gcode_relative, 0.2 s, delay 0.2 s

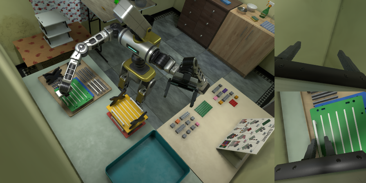R 581 -248 111, -3 -42 -90, -100 9 -1, 24. L 393 490 652, 93 34 -17, -34 94 0, 110. Base. Camera 875 558 1268, -51 -30 -81, -64 76 12

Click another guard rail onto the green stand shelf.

T1 G91 G1 X-44.3 Y10.8 Z-2.2
